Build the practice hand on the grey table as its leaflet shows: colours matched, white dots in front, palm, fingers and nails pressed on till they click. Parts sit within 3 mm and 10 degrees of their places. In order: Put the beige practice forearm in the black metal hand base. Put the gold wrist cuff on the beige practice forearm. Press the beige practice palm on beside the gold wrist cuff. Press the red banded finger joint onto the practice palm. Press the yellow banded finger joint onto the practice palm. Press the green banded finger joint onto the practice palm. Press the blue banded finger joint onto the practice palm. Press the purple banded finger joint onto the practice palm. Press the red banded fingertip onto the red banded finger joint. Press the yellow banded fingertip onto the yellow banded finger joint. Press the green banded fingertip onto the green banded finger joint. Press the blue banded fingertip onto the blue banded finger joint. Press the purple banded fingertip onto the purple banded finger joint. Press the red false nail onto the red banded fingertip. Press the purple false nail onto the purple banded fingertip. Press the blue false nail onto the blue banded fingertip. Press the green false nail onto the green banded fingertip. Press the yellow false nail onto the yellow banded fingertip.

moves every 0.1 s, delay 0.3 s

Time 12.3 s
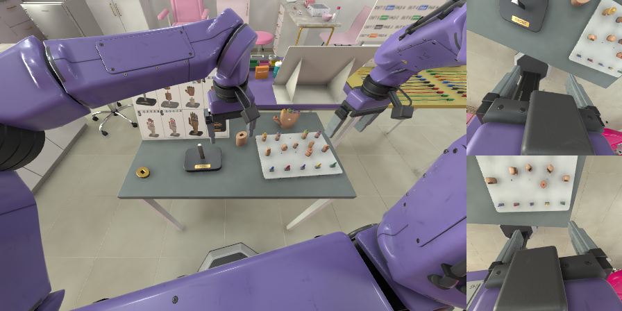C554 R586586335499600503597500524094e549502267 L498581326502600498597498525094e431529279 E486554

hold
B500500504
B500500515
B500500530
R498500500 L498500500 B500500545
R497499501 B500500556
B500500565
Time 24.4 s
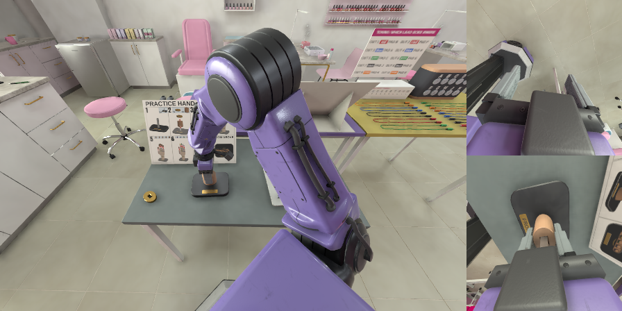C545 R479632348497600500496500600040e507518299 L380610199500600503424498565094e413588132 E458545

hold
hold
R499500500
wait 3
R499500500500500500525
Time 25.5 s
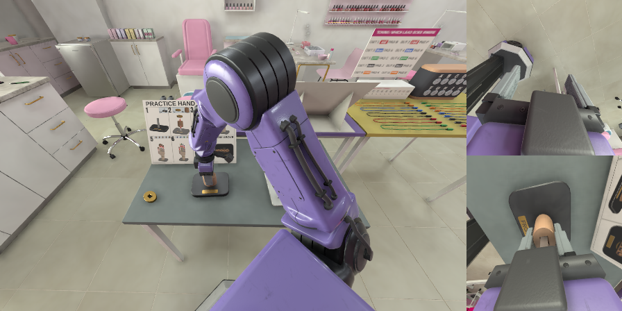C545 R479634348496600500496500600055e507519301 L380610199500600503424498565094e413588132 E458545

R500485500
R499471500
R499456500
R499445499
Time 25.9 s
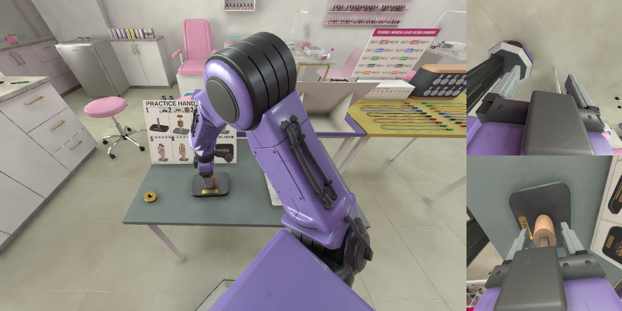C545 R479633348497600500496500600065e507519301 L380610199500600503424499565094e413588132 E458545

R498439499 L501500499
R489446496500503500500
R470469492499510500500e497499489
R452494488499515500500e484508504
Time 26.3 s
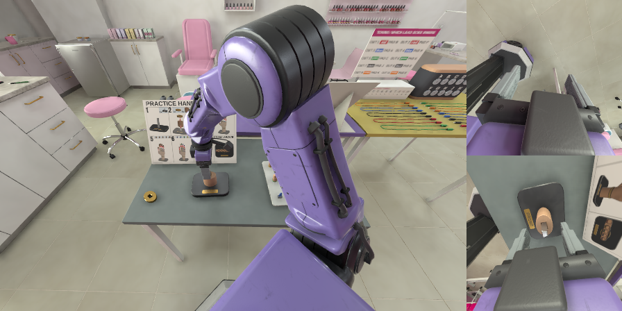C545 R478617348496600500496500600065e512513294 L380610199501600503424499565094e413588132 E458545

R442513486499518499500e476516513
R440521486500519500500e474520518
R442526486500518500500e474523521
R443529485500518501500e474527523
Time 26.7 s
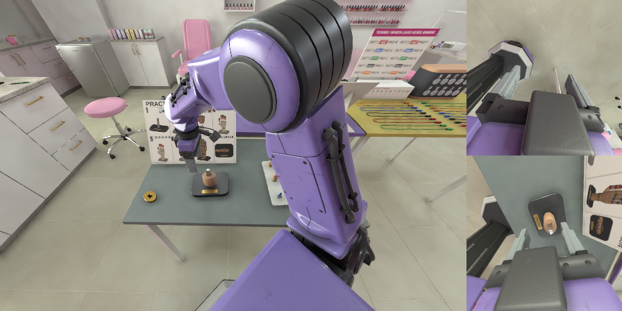C545 R466607345497600500508500600065e513512290 L380610199500600503424498565094e413588133 E458545

R443532486500518501500e473532524
R444533488500517501500e473536524
R449533489500516501500e473538520
R455531490500514501500e476537516
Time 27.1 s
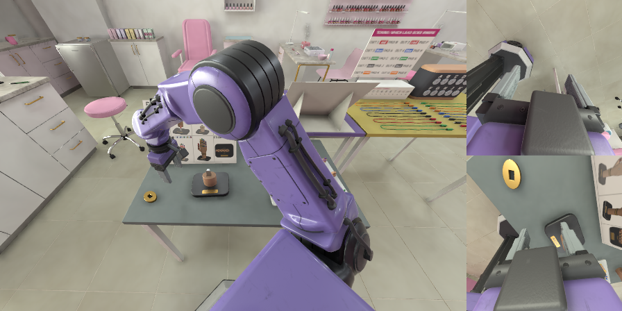C545 R445616339498600501531500595065e503520297 L380610199500600503424498565094e413588132 E458545

R462529491500512501500e480536514
R469526493500509501500e484534512
R476524495501507501500e487529508
R483521497501505501500e490524506
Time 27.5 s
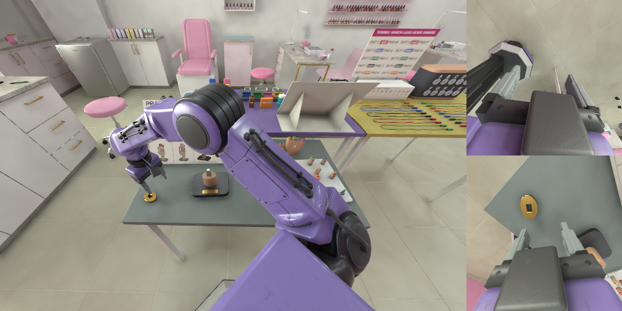C545 R426628335498600501549500587065e493534304 L380610199500600503424498565094e413588132 E458545

R489517498e494517505
R494512499500502501500e497511505
R497507500
hold
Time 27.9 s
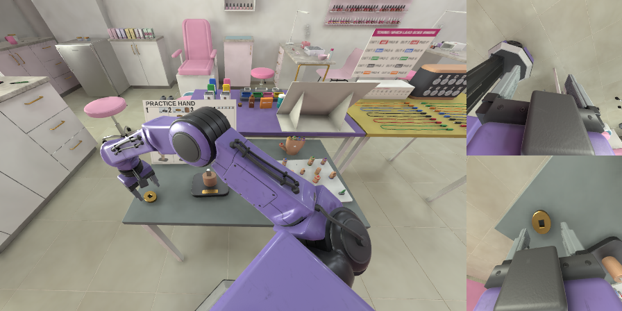C545 R418636333498600502556500583065e488545308 L380610199500600503424499565094e413588132 E458545

hold
R500500500
hold
hold
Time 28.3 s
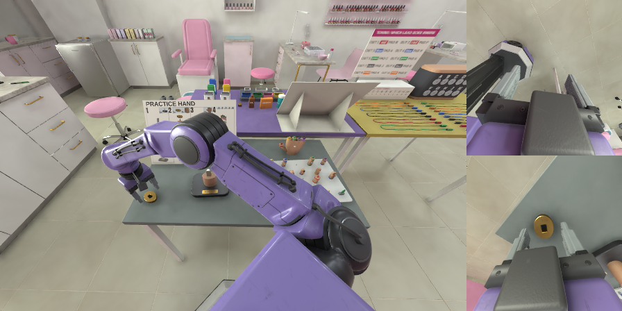C545 R416639333497600502557500582065e487548309 L380610199500600503424499565094e413588132 E458545

R500507499500499500500
R501514499500498500500
R501516499
R501513499
R501507499500499500500
R501503499
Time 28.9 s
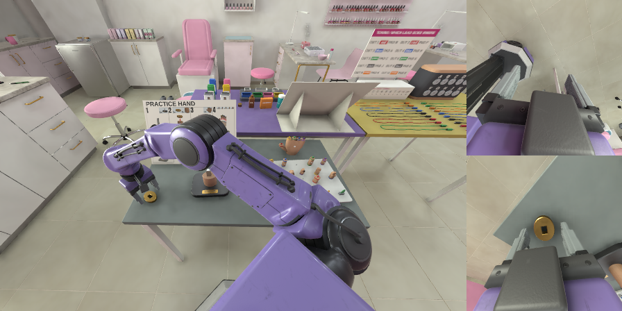C545 R417642333497600502556500583065e486549309 L380610199500600503424499565094e413588132 E458545

R500501500
hold
hold
hold
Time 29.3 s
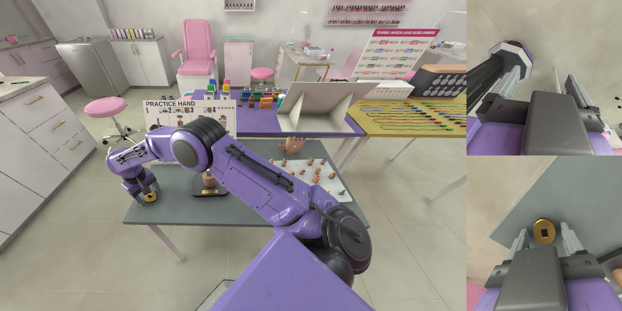C545 R417645333497600502555500583065e486551309 L380610199500600503424499565094e413588132 E458545

R500500500500500500460
R500500500500500500460
R500500500500500500460
R500500500500500500490
R500500500500500500490
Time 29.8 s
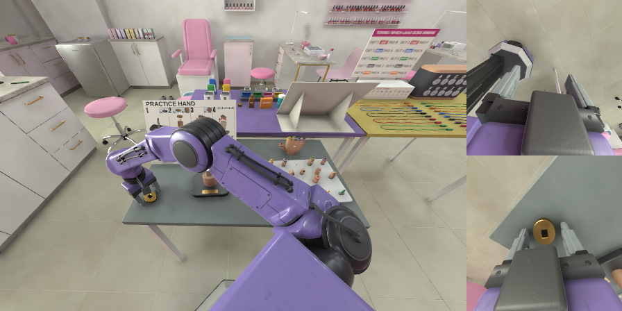C545 R417645333497600502555500583063e486551309 L380610199500600503424499565094e413588132 E458545

R500500500500500500490
R501494500
R501483501
R509471503500497500500
R522462506500493500500
R536459509500489500500
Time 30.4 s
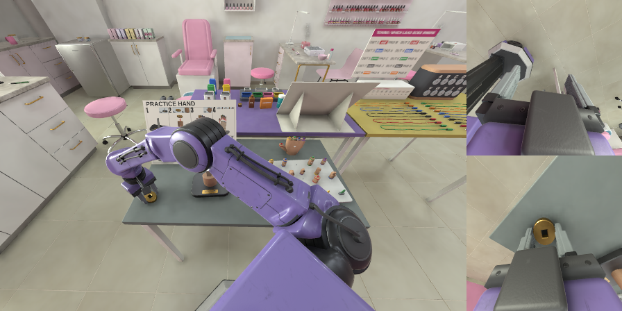C545 R417645333497600502555500583042e486551309 L380610199501600503424499565094e413588132 E458545

R547460512500486500500
R553464513499484500500
R556467514499483499500
R558470514500483499500
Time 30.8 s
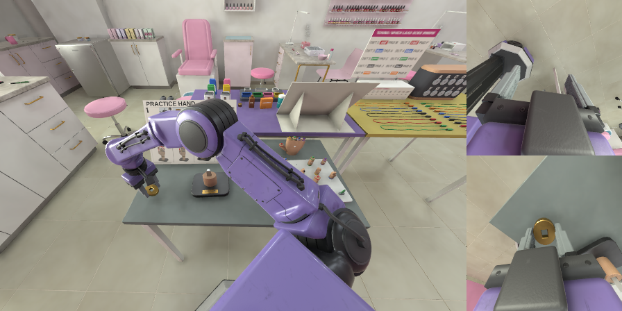C545 R424632335497600502549500587042e493539310 L380611199501600503424499565094e413588132 E458545

R560471514500483499500
R560474513500483499500e557478508
R557478512499484499500
R551484511499485499500
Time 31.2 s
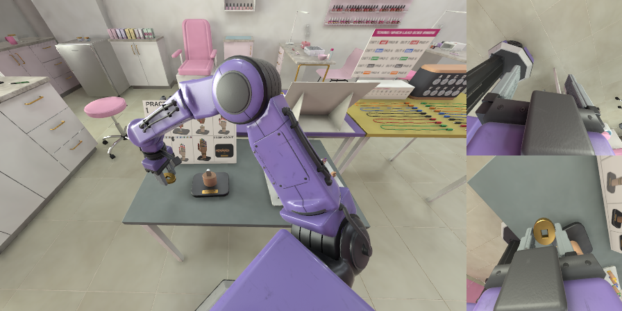C545 R443620340496600501530500595042e510524313 L380610199501600503424499565094e413588132 E458545

R545489510500487499500
R539495508500488499500
R532499507500490499500
R524503506500493499500
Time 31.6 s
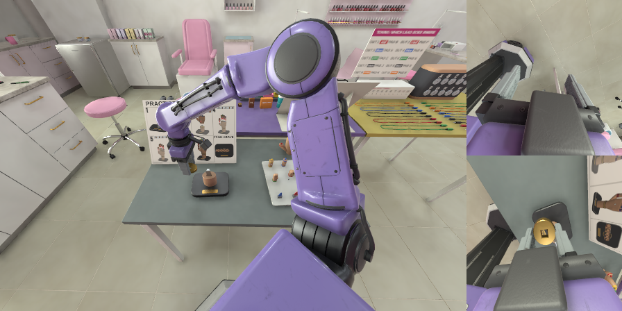C545 R464611345495600500510500599042e530517316 L380610199501600503424499565094e413588132 E458545

R515506505500496499500
R508507502
R503505501
hold
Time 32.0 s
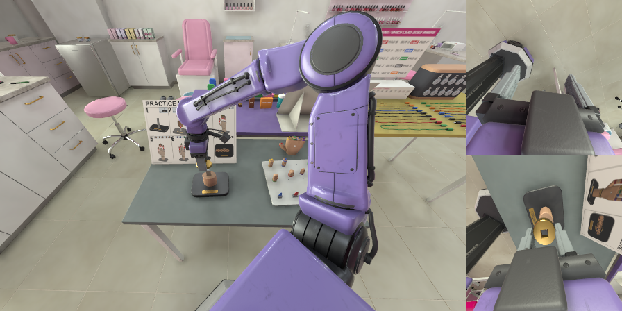C545 R477610348496600500497500600042e542516317 L380610199501600503424499565094e413588132 E458545

hold
hold
R501506500500498500500
R501512501
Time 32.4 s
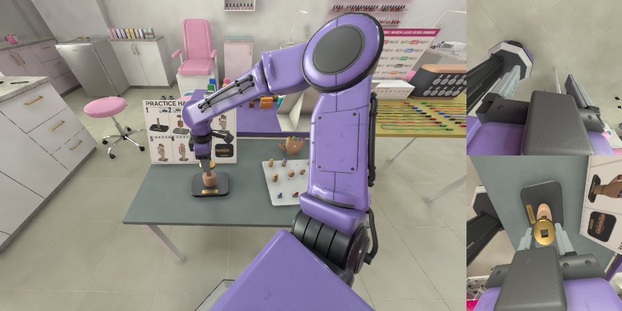C545 R479612348497600500496500600042e542517317 L380610199500600503424499565094e413588132 E458545

R501517501500498500500
R501517501
R501518500
R501518499
R501519500
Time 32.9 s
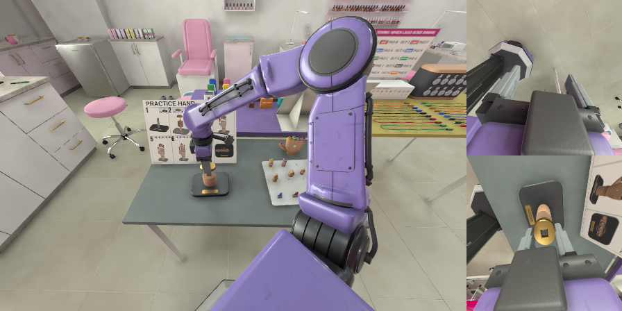C545 R479616349497600500494500600042e542518319 L380610199500600503424499565094e413588132 E458545

R501517500
R501512500
R500509500
hold
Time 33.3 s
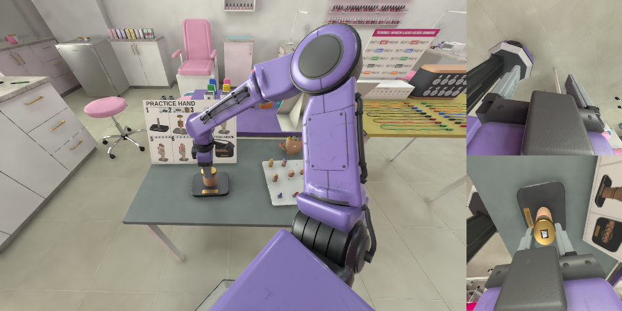C545 R479622349496600500493500600042e539519321 L380610199501600503424499565094e413588132 E458545

hold
hold
R501501501500500500514
R501501501500500500513
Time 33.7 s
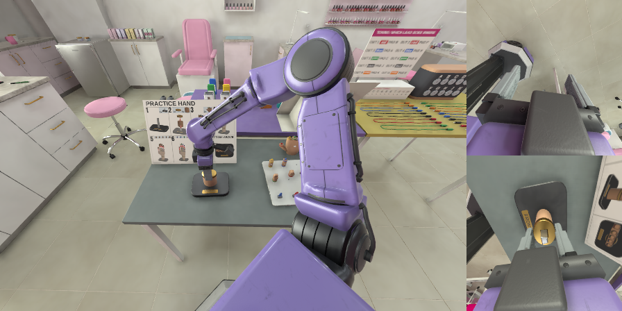C545 R479626349497600500493500600042e538521322 L380610199500600503424499565094e413588132 E458545

hold
hold
R500494499e505500500
R500484499
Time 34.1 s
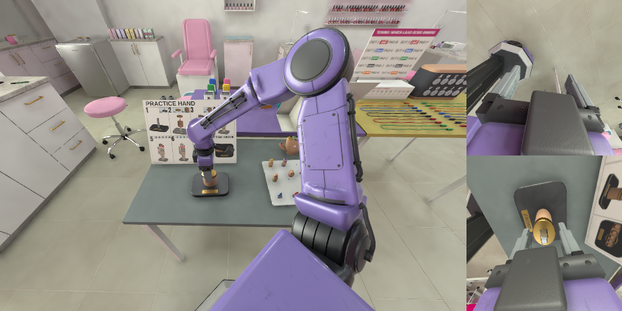C545 R479626349497600500493500600055e538521322 L380610199500600503424499565094e413588132 E458545

R500470500
R501456501
R512454506500501500500 L500500500
R530463515
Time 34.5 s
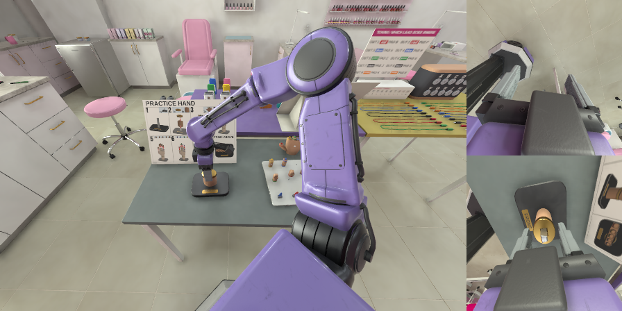C545 R479624348497600500493500600055e539520321 L380610199501600503424499565094e413588132 E458545

R546476524500502500500
R555486527499503499500e544503497
R550492524
R538497517e531510502
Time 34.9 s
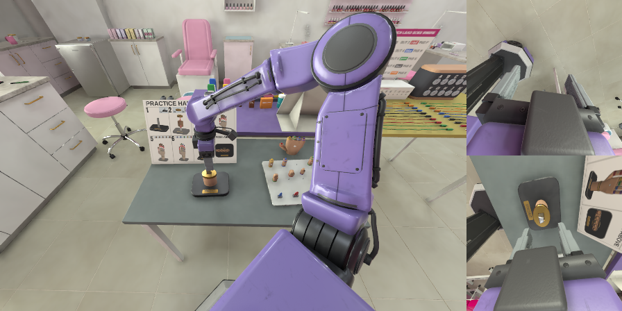C545 R483609351496600500494500600055e548516317 L380610199501600503424499565094e413588133 E458545

R526499511e544533519
R521500510500501499500e554554531
R520500512501502500500e551561530
R521501514e538554521
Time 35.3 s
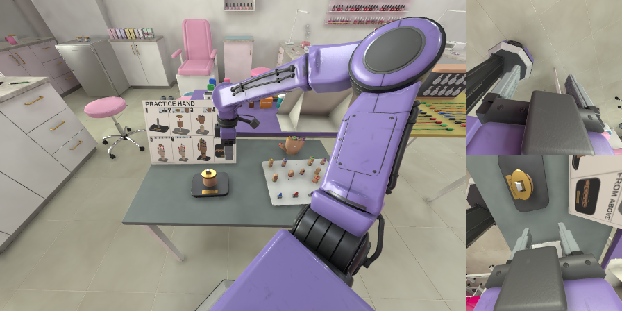C545 R500605359496600499497501600055e562518316 L380610199500600503424498565094e413588132 E458545

R526500514e536562516
R537500517500502499500e536579514
R548501523500503499500e534589508
R556502529500503499500e526583501
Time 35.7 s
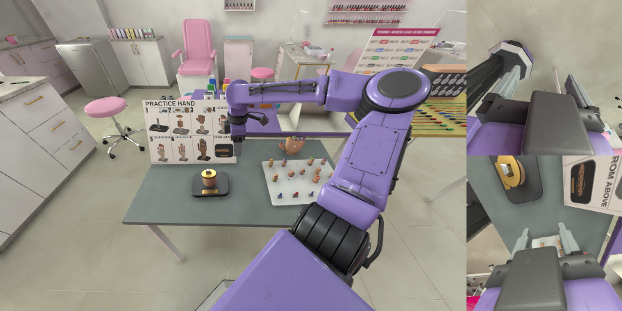C545 R508605363496600500498500600055e580538325 L380610199500600503424499565094e413588132 E458545

R559503530500503499500e516567495
R559502529500503499500e512548491
R557502528500503499500e510532489
R557504528500503498500e509516490
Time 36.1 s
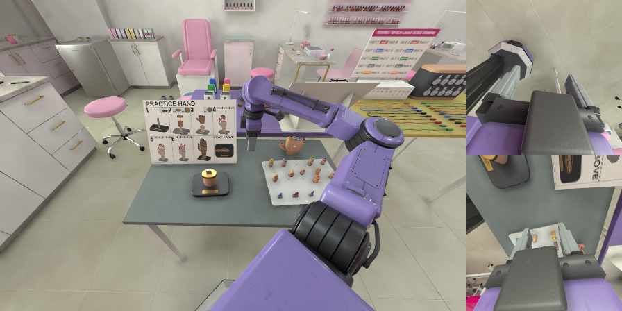C545 R523604371495600500500500600055e592567329 L380610199501600503424499565094e413588132 E458545

R557505528500503498500e508508491
R558507529500503498500e507504492
R557507528500503499500e505503494
R554507526501503499500
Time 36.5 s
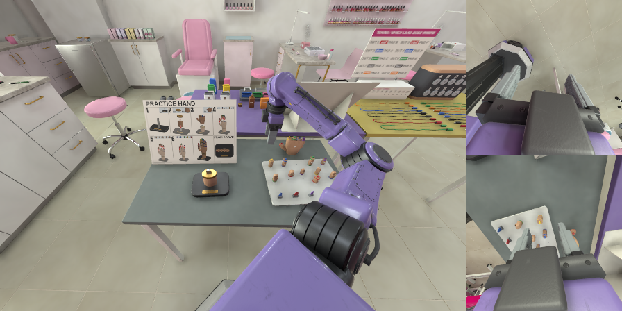C545 R544605381495600500504500600055e596582325 L380610199501600503424499565094e413588132 E458545

R548508523501503499500
R541509520e502498498
R534509517e501495500
R527510514500501499500e499498501
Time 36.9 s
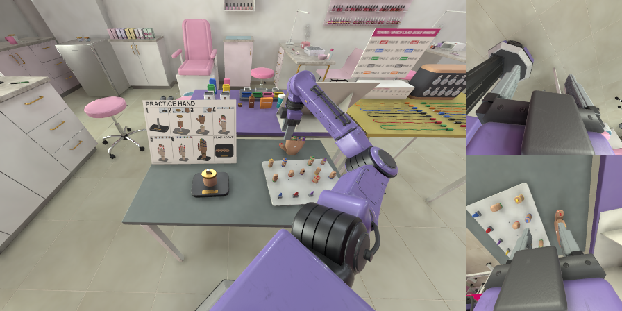C545 R565608391496600500508501600055e598584323 L380610199500600503424499565094e413588132 E458545

R520510511e499500500
R513510508501501499500
R507508505
R503505502
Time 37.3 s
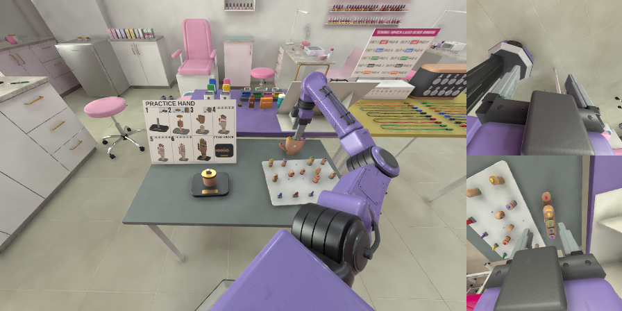C545 R578611398496600500510501600055e598583323 L380610199500600503424499565094e413588132 E458545

hold
hold
hold
R499509500500500500503
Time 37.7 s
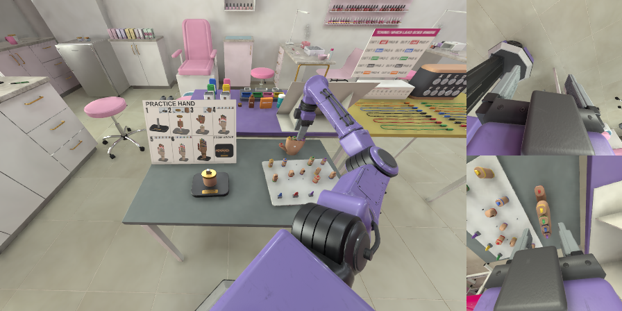C545 R581614400497600500511500599055e598583323 L380610199500600503424499565094e413588132 E458545

R499519500
R499527500500499500496
R499529501
R500527501
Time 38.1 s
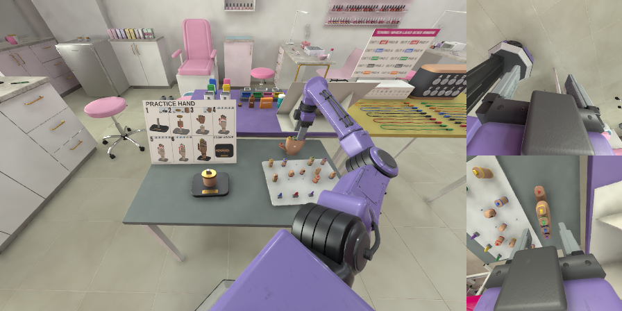C545 R581616400497600501511500599058e598583323 L380610199500600503424499565094e413588132 E458545

R500523501500499500500
R500517500
R500511500
R500506500
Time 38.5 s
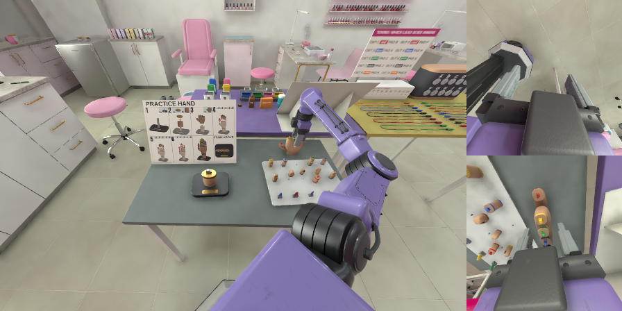C545 R581626400497600500510500600053e599586321 L380610199500600503424499565094e413588132 E458545

R500503500
hold
hold
hold
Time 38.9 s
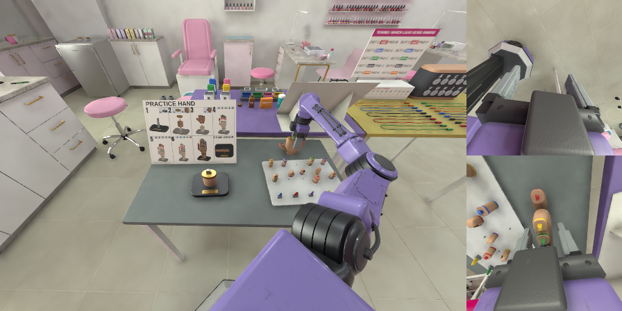C545 R581630400497600500509500600053e599587321 L380610199500600503424499565094e413588132 E458545

R500500500500500500460
R500500500500500500460
R500500500500500500460
R500499499500500500490
R500499499500500500490
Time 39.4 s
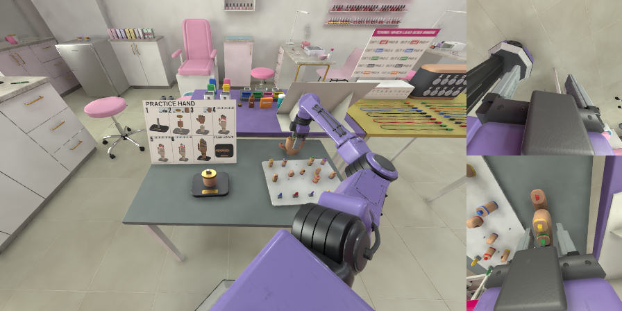C545 R581631400497600500509500600032e599587321 L380610199500600503424499565094e413588132 E458545

R500499500500500500490
R500498500
R499489500
R496477498
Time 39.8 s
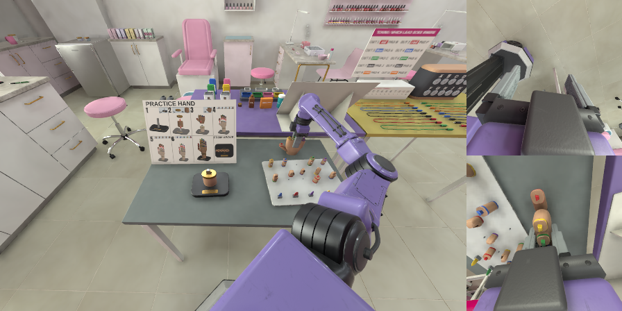C545 R581631400497600500509500600029e599587321 L380610199500600503424499565094e413588132 E458545

R485467492500499500500
R472464484
R460465478500498500500
R452468476
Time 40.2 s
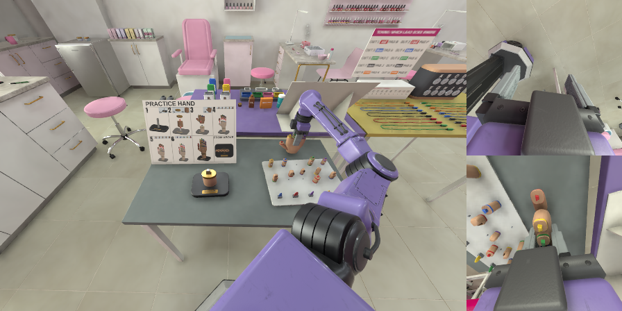C545 R580626400497600500509500600029e599587321 L380610199500600503424499565094e413588132 E458545

R448472475499498500500
R446476475499498500500
R444479474499498501500
R444481474500498501500
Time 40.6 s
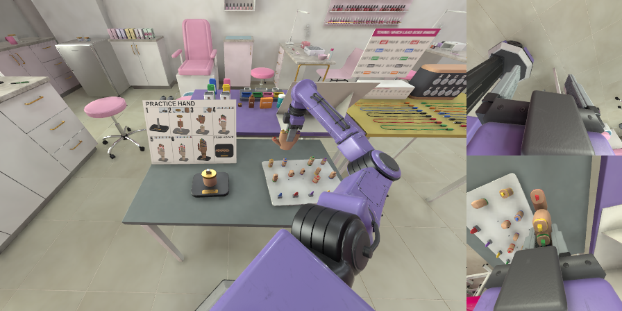C545 R566614392497600501507499600029e600585321 L380610199500600503424499565094e413588132 E458545

R444482473500498501500
R445483472499497500500
R445484471
R445486471499498500500
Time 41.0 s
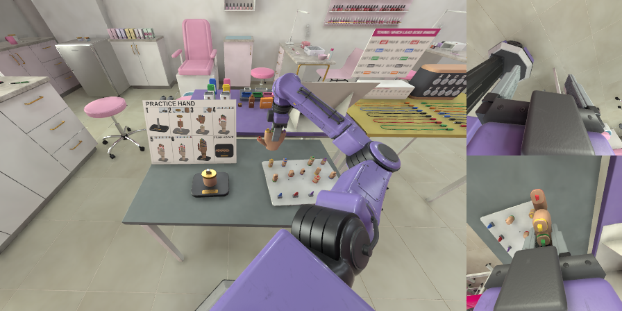C545 R546606383497600501504499600029e598579324 L380610199500600503424499565094e413588132 E458545

R444487471500498501500
R444487470500498501500
R444487469500498501500
R444487470500498501500
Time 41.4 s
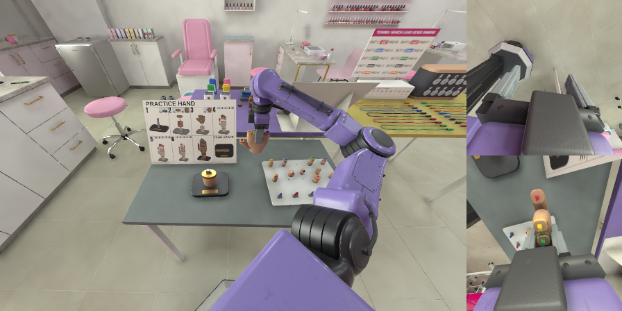C545 R526601373497600500502500600029e592571329 L380610199500600503424499565094e413588132 E458545

R444488471500498500500
R446490473500498500500
R450491474499498501500
R456492476
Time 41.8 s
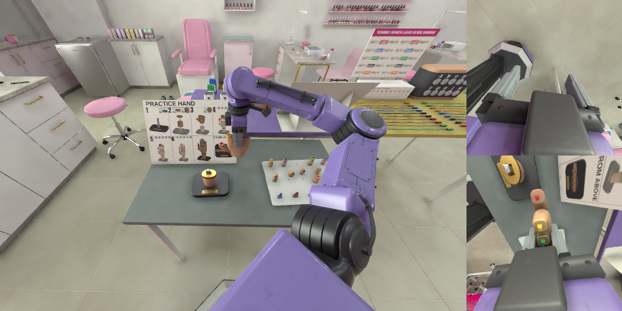C545 R506596362497600500499500600029e583560334 L380610199500600503424499565094e413588132 E458545

R462494479500498501500
R467497482
R474500486
R481503490
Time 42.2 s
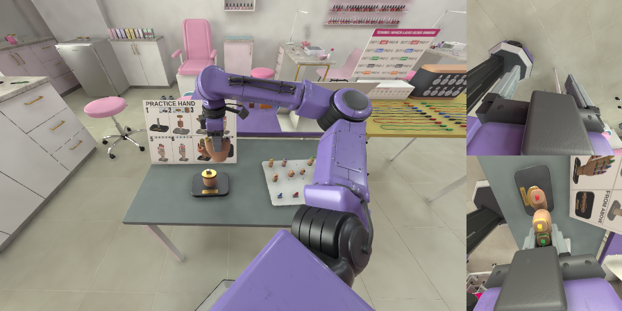C545 R488593353497600500497500600029e570550338 L380610199500600503424499565094e413588132 E458545

R489506495
R496509498
R499509500
R500508500
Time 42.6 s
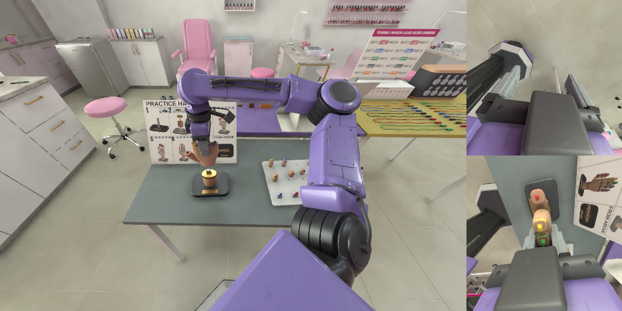C545 R479594348497600500495500600029e561545338 L380610199500600503424499565094e413588132 E458545

R500506500
R501504500
hold
hold
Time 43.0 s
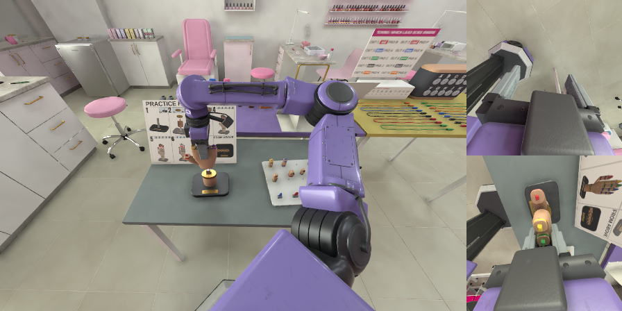C545 R478597348497600500496500600029e560546339 L380610199500600503424499565094e413588132 E458545

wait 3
R500500500
R499503500
R499505499e500505502
R500505499
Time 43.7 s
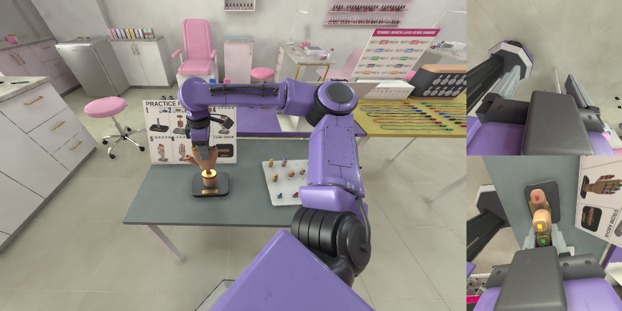C545 R479598348497600500496500600029e560546339 L380610199500600503424499565094e413588132 E458545

R500505499
R501505500
R501505500
R501505500
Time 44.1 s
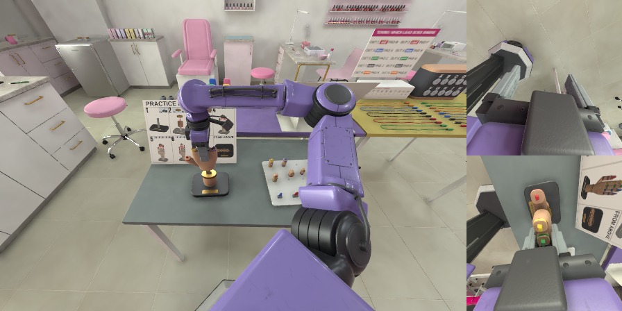C545 R478600348497600500495500600029e560547340 L380610199501600503424499565094e413588132 E458545

R500505500
R500506500
R500506499
R500506499
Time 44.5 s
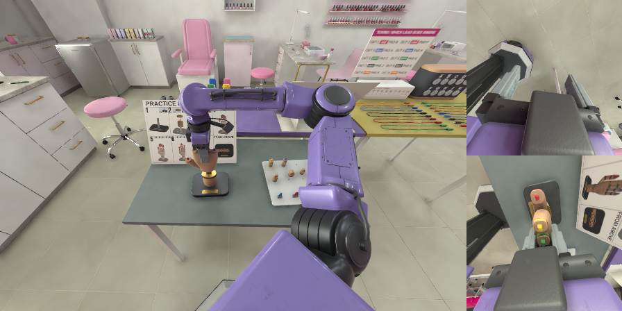C545 R479602348497600500496500600029e560548340 L380610199500600503424499565094e413588132 E458545

R500505500
R500507500
R499508499499500501500
R499506499
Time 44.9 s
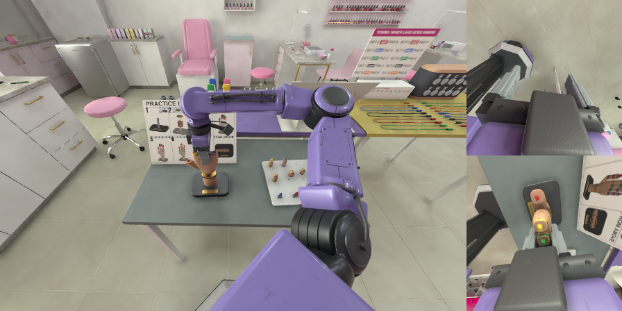C545 R479604348497600500496499600029e560549340 L380610199500600503424499565094e413588132 E458545

R499505499
R499505499
R499506499
R499506499
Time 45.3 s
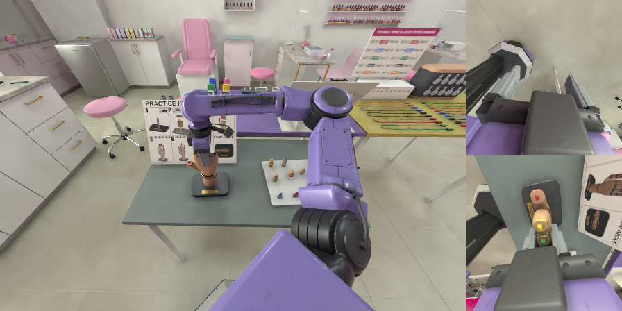C545 R479607348497600500495500600029e560550340 L380610199500600503424499565094e413588132 E458545

R499506499
R499507499
R499508498
hold
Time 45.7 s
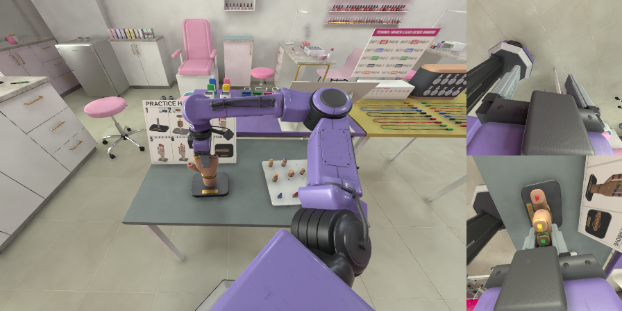C545 R479609348497600500495500600029e560550341 L380610199500600503424499565094e413588132 E458545

R499507498
R499505498
R499502498
R499500498
R499498498
hold
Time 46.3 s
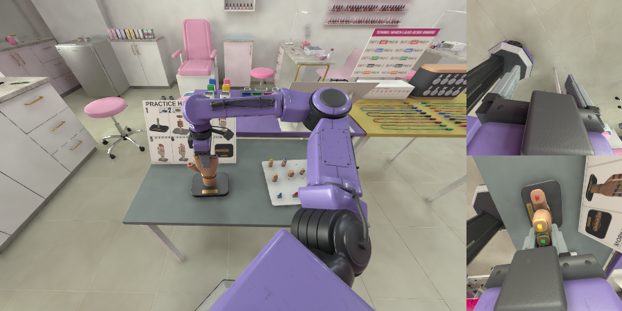C545 R479609348497600500495500600029e560550341 L380610199500600503424498565094e413588132 E458545

hold
R500499499500500500500
hold
hold
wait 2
